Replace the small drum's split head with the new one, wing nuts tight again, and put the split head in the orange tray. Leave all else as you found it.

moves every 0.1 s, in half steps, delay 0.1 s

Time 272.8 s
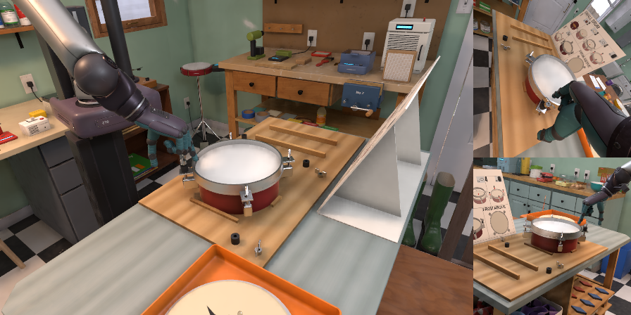C530 R464588401500600500598500520053t516500625i515593627m506543574r490540566l479539559e384479432

R484500498t500499500
R484500502i500502499m499500500
R483502504m499500500
R483502504i500504498
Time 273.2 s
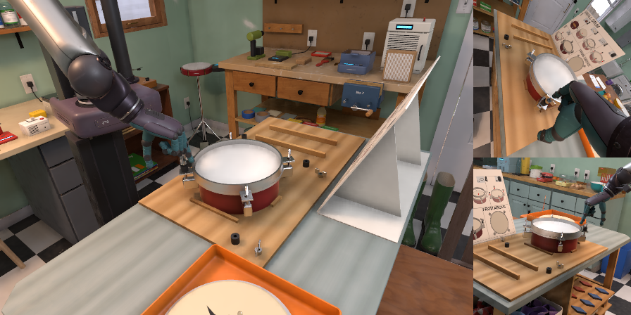C530 R461588401500600500598500520054t515499625i515593627m506543574r490540566l479539559e382479432

R485502500t500501500i500507498
R489500496t500507501i500501500m500500498r500501499l500501499
R493498491t500500499i500504499m500501500r500500501l500501500
R494498489t500498500i500503499r500500501l500500501
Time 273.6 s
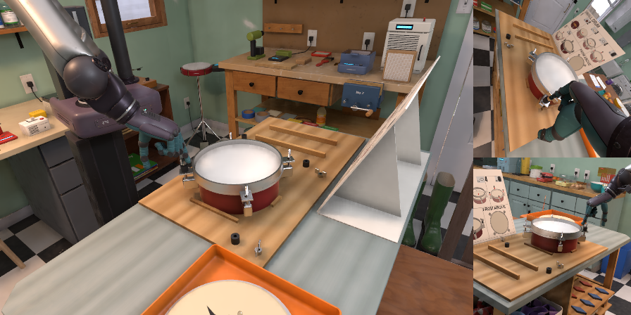C530 R459588400500600500598500520051t515503625i515594627m506543573r490540565l479539559e381479433

R492498488m500500501
R491500490t500498500
R488500493t500503500i500504499
R485498494t500510500i500498500m500500498r500500498l500500498
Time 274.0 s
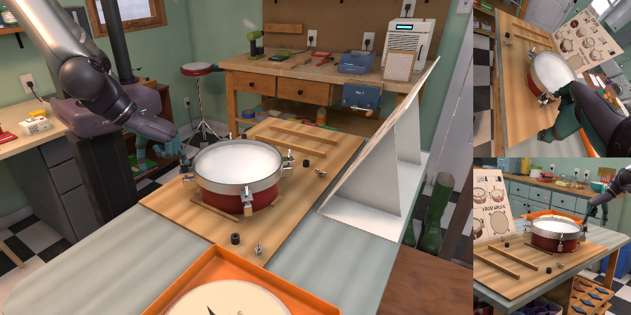C530 R459588398500600500598500520055t515499625i515595627m506544574r490540566l479539560e380479432

R484498498t500515501i500491502m500500497r500500497l501500497
R482498501t500513500i500489502m500500497r500500497
R483500504t500510500i500490501m500500497r500500497l501501497
R484500509t500487499i501501498m500500503r500500502l500500502
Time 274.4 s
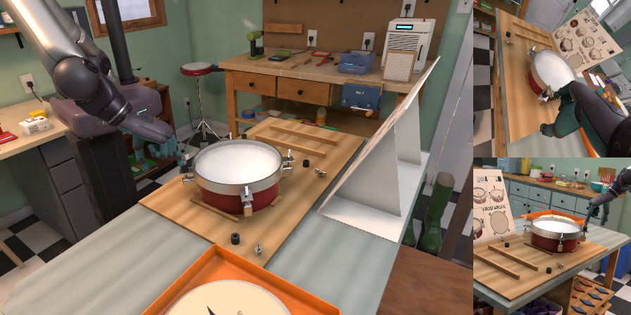C530 R456588398500600500598500520038t515514625i515590628m506544571r490540563l479539557e379479432

R485500511i501505497r500500502l500500502
R487500512i501510496
R490498513i501508497r500500501l500500501
R493498517r500500501l500500501
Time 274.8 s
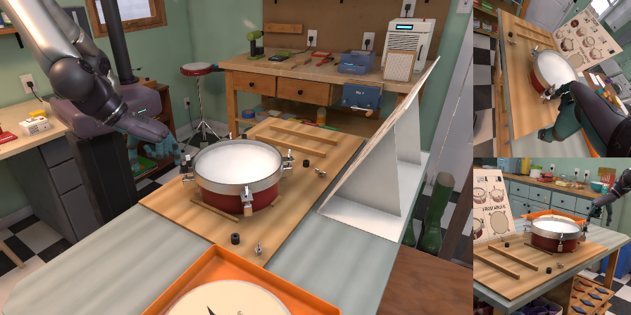C530 R454588399500600500598500519053t515501624i514594624m506544574r490540565l479539558e378479434

R495500517
R496500520i502502500
R499500519i502501501
R501498520
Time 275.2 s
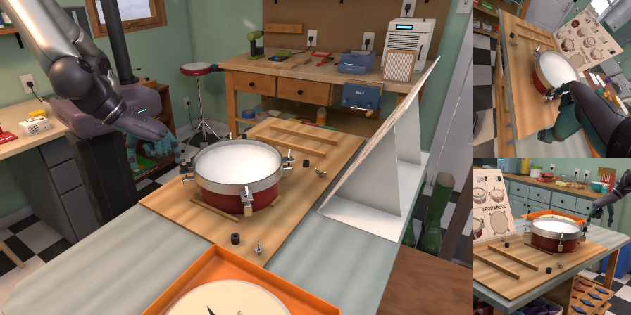C530 R453589401500600500598500519055t515500624i514597623m506544574r490540566l479539559e377478435

R503498520i503500501
R504500523i504500501
R499498504500500500500
Ri505501501
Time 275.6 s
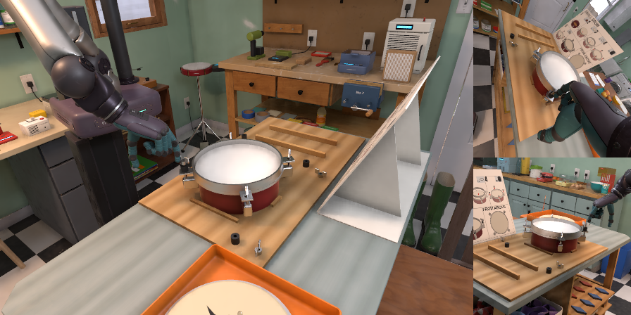C530 R453588402500600499598500518054t515500624i512594624m506544574r490540566l479539559e377477436

Ri506501501
Ri505501501
R501500503
hold
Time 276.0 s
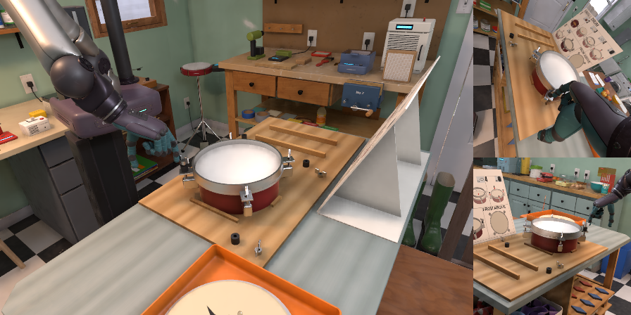C530 R453588402500600500598500518054t515500624i516594626m506544574r490540566l479539559e377477436

hold
hold
R501500507i501502500
R504500510
R507500516i500503499
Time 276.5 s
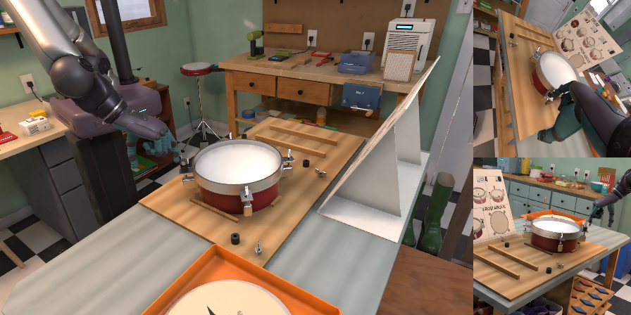C530 R453588401500600500598500518054t515500624i517593626m506544574r490540566l479539559e377477436

R510500519
R510500519i500504499
R510500519
R510500519i500506499
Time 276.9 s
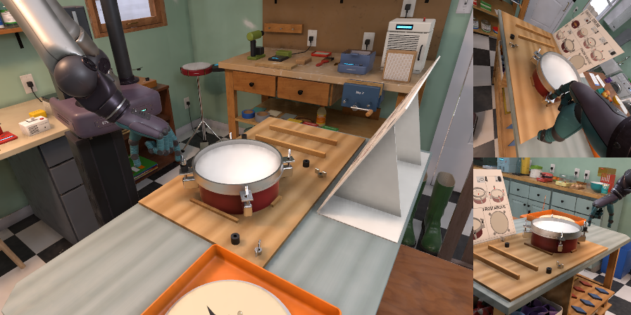C530 R454589403500600500598500518053t515500624i516592626m506544574r490540566l479539559e377477436

R513500516
R515498510
R516498504i501507499
R516498498
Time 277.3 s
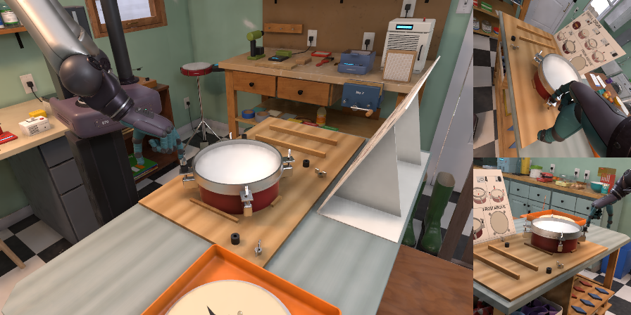C530 R455589406500600500598500518053t515500624i515592626m506544574r490540566l479539559e378477437

R515498495i500507499
R514498493
R512498492i499504499
R509498489i498503499
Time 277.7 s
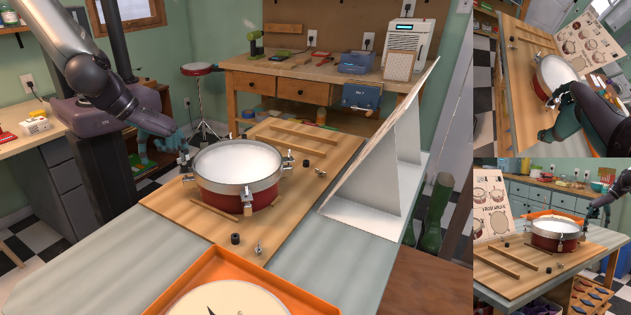C530 R458589405500600500598500519055t515500624i517596626m506544574r490540566l479539559e380477435

R507498488i498502499
R505498487i497502499
R503500486i497501499
R502500486
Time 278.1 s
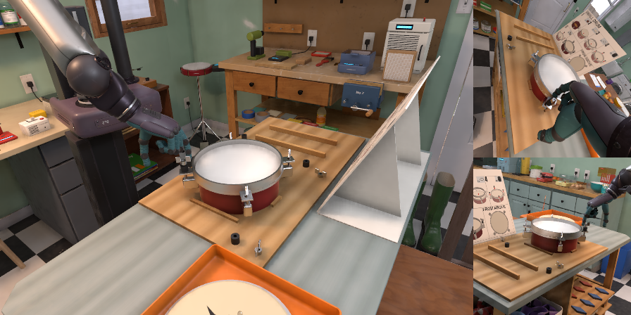C530 R459589403500600500598500519055t515500624i516596625m506544574r490540566l479539559e381478434

R498500484i498500499
R496498483
R493498484i498498500
R493498486
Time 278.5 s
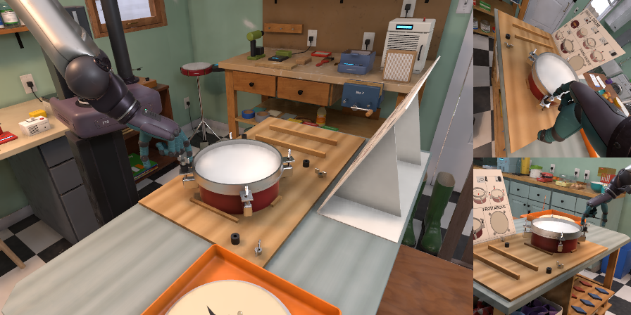C530 R460589401500600500598500519056t515500624i515598624m506544574r490540566l479539559e381479433

R490498487i499497501
R486500488i499496501
R484500491i499495501
R483500495i499494501
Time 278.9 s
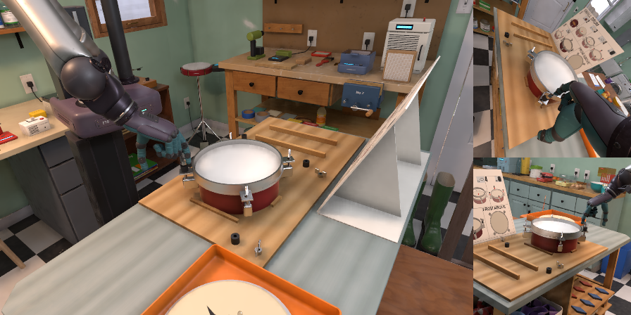C530 R459589399500600500598500519056t515500624i514598624m506544574r490540566l479539559e380479432

R481498499i500494501
R481498503
R483498506i501494501
R485498509
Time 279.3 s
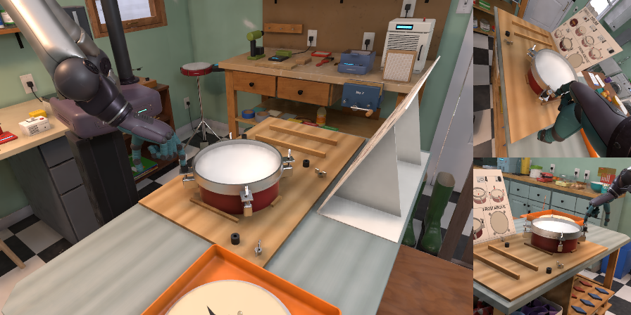C530 R456589398500600500598500518055t515500624i514596625m506544574r490540566l479539559e379479433

R487500512i501494501
R488500514
R490500515i502495501
R491500518
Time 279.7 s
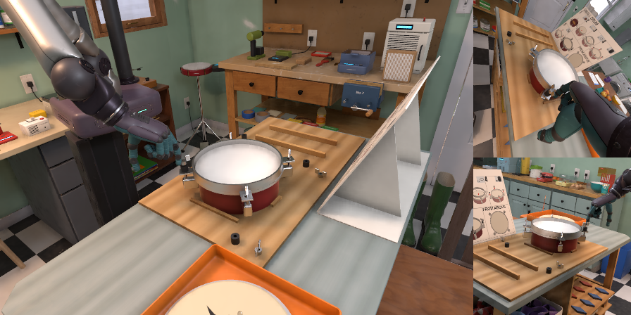C530 R454589399500600499598500518054t515500624i514594625m506544574r490540566l479539559e378478434

R494500519
R496500522i502498501
R500500522i502499501
R503498520i502501500
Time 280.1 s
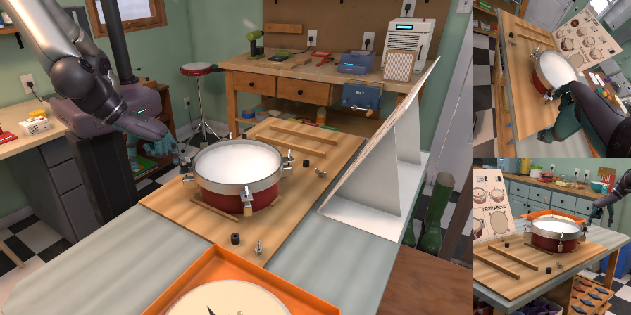C530 R453589401500600499598500518053t515500624i514591626m506544574r490540566l479539559e377478435

R505498519i502502500
R508498518i502503500
R510500519i502504500
R511498515i502505499
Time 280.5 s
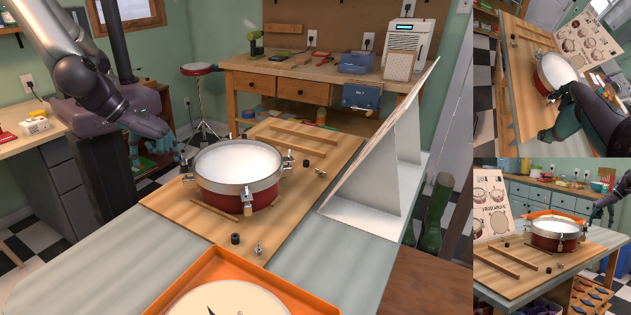C530 R453589404500600499598500518052t515500624i515590626m506544574r490540566l479539559e377477436

R512498513i501505499
R514498508i500505499
R515498506i500506499
R514498502i500506499
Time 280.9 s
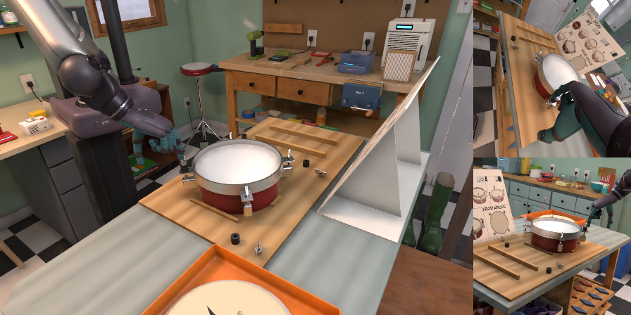C530 R455589406500600500598500518053t515500624i516591626m506544574r490540566l479539559e378477437

R514498497i499507498
R513498494i499507498
R512498492
R509500489i498506499
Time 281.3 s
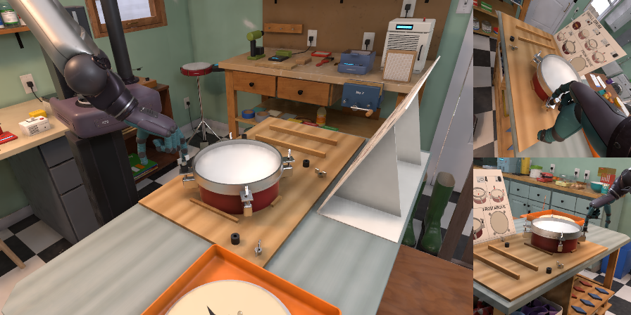C530 R457589405500600500598500519054t515500624i516594625m506544574r490540566l479539559e379477436

R508500486
R506500485
R504500484i498502500
R502500484i498500500
